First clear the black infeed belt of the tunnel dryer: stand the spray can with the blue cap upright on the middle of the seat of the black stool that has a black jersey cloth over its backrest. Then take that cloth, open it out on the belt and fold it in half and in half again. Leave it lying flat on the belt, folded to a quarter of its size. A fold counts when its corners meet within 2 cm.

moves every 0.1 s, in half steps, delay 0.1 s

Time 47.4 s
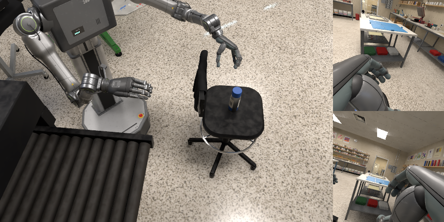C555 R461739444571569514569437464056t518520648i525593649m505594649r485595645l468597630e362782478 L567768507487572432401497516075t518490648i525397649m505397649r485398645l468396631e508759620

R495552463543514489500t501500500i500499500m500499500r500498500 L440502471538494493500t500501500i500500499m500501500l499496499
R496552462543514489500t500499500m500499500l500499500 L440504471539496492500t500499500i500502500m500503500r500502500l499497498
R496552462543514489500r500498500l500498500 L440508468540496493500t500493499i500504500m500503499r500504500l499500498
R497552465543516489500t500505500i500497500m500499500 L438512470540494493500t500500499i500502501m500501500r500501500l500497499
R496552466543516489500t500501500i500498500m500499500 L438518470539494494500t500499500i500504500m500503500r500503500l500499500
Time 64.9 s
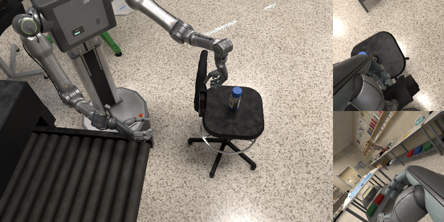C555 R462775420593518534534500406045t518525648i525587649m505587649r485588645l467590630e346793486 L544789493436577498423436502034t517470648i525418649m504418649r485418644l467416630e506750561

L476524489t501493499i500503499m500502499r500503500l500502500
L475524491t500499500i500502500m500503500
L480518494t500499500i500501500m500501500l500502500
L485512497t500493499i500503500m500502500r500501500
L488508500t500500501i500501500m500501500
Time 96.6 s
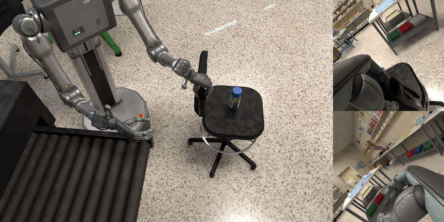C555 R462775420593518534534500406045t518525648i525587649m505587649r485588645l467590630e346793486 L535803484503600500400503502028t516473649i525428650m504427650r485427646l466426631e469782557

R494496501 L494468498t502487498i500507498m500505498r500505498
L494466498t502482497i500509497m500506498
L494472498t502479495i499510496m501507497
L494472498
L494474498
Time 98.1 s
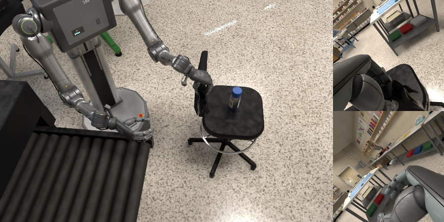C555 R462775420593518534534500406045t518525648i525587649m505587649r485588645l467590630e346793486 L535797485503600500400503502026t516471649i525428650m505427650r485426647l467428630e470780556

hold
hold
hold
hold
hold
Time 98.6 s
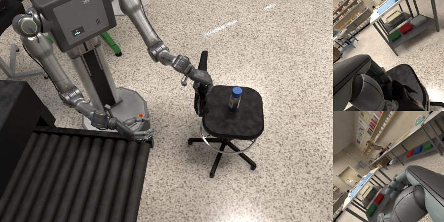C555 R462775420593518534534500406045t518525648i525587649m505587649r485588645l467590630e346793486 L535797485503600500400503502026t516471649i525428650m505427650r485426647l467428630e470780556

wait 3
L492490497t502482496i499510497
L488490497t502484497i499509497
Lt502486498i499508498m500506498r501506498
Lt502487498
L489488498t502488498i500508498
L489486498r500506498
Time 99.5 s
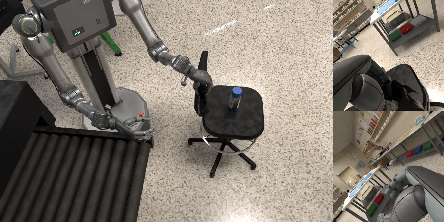C555 R463775420593518534534500406045t518525648i525587649m505587649r485588645l467590630e346793486 L535797485504600500400504502026t516471649i525427651m504426651r485426647l467428630e470781556

L489484498t502489498
L491482496
L491480496
L491480496
L491480496
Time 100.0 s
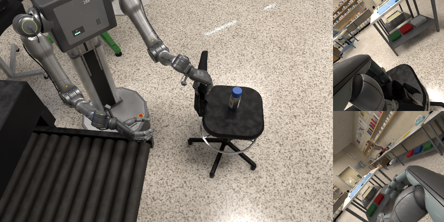C555 R462775420593518534534500406045t518525648i525587649m505587649r485588645l467590630e346793486 L534796485504600500400504502027t516471649i526427651m504425651r484425647l467429630e470780555

L492480497
L492478497
L491478499i499508498
L491478499
L491478499
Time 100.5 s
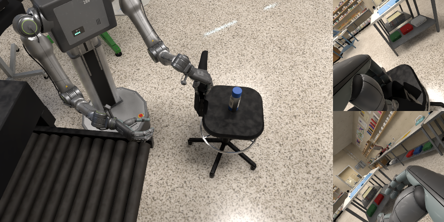C555 R462775420593518534534500406045t518525648i525587649m505587649r485588645l467590630e346793486 L534795484504600500400504502027t517470649i526427651m504425651r484425647l467429630e470780555

L492478497
L492478497
hold
L493490500
L498494499i500503499r500501500
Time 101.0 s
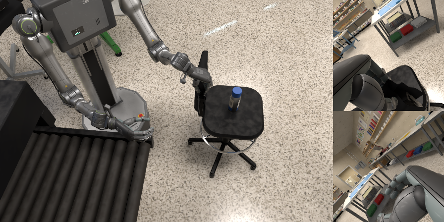C555 R462774420593517534534500406045t518525648i525587649m505587649r485588645l467590630e346793486 L533792484504600499400504502014t518463648i525433650m505430649r485431645l467429630e471779554

L500492500
R499498502 L499492502m500502500
Li500501500r500501500
L496492502t500498500
Lt500498500i500502500
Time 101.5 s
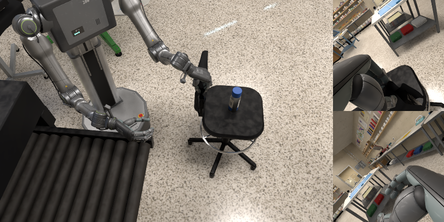C555 R462775420593517534534500406045t518525648i525587649m505587649r485588645l467590630e346793486 L533791484504600500400504501009t518461647i525435649m505433649r485432645l467429630e471779554

Lt500498500m500501500r500501500
Lt500498500
Lt500497500i500502500m500502500
Lr500501500
Lt500496499i500503499m500502500
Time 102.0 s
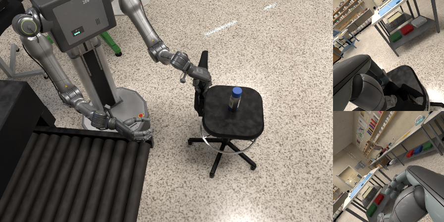C555 R462775420593517534534500406045t518525648i525587649m505587649r485588645l467590630e346793486 L533791484504600500400504501007t518460648i525436649m505435649r485433645l467429630e471779554

Li500503499m500502500
Lt500496499i500503499r500501499
hold
hold
hold
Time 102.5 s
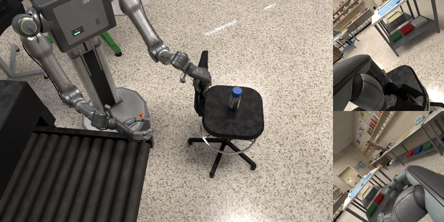C555 R462775420593517534534500406045t518525648i525587649m505587649r485588645l467590630e346793486 L533791484504600500400504501003t518458648i525438649m505437649r485435644l467429630e471779554

hold
hold
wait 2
Lt501495498i500504499m500501499
Lt501493498m500502499
L497490501499502497500t501492498i499505498
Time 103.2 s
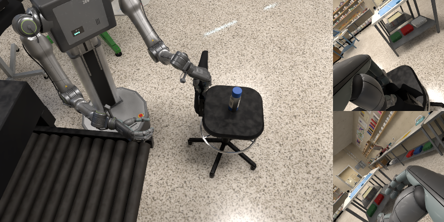C555 R462775420593517534534500406045t518525648i525587649m505587649r485588645l467590630e346793486 L533791484504600500400504501002t518458647i525438649m505437649r485435644l467429630e471779554

L496480502497502493500
L496466502498504489500
L496456502495504485500i500504499
L494446501495506482500
L493438500492508483500
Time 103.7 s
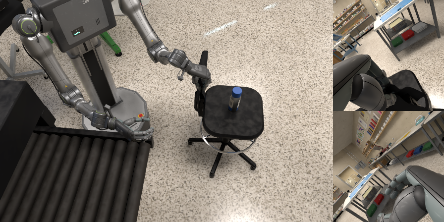C555 R462775420593517534534500406045t518525648i525587649m505587649r485588645l467590630e346793486 L533785484510599497401511504000t518457647i525439649m505438648r485435644l467429630e470779553

L491418496488514482500m500502500
L488400492483520482500
L488382490479524481500t501493498
L487372487478528483500
L485366486476530482500i500504499
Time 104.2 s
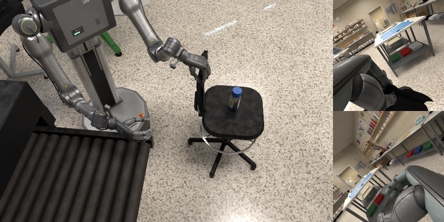C555 R462775420593517534534500406045t518525648i525587649m505587649r485588645l467590630e346793486 L532768482522597486404524513000t518457647i525440649m505438649r485435644l467429630e471779553

L484368485476530482500
L481372481476530485500t501492498
L479376477477530488500m500502499
L477382473479532489500
L473388471479532491500i499505498
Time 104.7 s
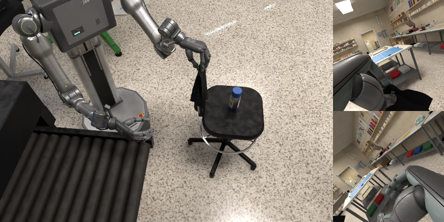C555 R462775420593517534534500406045t518525648i525587649m505587649r485588645l467590630e346793486 L529737476528588462413540530000t518457648i525440649m504438649r485435644l467429630e482771553

L469394466480532494500
L466398461482532495500
L463402457481532497500
L461406453482532498500
L459410452483532501500
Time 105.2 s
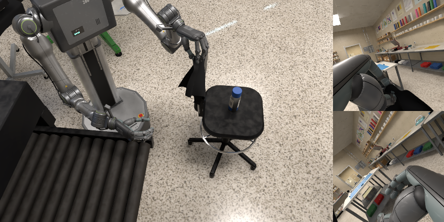C555 R462775420593517534534500406045t518525648i525587649m505587649r485588645l467590630e346793486 L522714467520580444424549543000t518457648i525440649m504438649r485435644l467429630e493759551

L457412449484532502500
L456416446486534503500
L453418444488534504500
L454420442488534504500
L454420442488534504500
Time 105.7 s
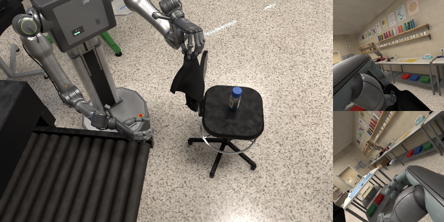C555 R462775420593517534534500406045t518525648i525587649m505587649r485588645l467590630e346793486 L512695454504574433436553555000t517457648i525440649m504438649r485435644l467429630e499746545

L454422442488534504500
L453424444488532504500
L460434451488528504500
L469448463491522503500
L481468478493512503500
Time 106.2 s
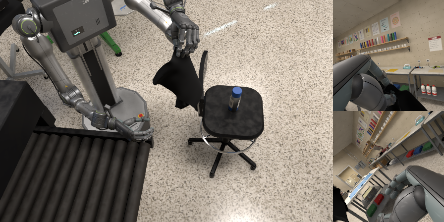C555 R462775420593517534534500406045t518525648i525587649m505587649r485588645l467590630e346793486 L502679442485569429449556565000t517457648i525440649m504438649r485435644l467429630e501734538

hold
hold
hold
hold
hold
